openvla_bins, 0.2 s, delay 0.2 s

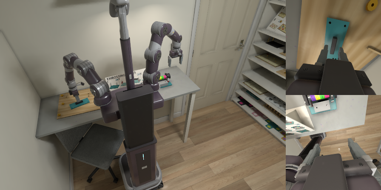R 274 -267 1475, 6 76 65, 94 -26 22, 94. L -599 40 1592, 5 76 65, -51 -54 68, 36. Base. Camera 1094, -5 -76 -65

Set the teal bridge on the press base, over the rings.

128 128 128 128 128 128 254 128 130 131 128 128 128 97 128 128 128
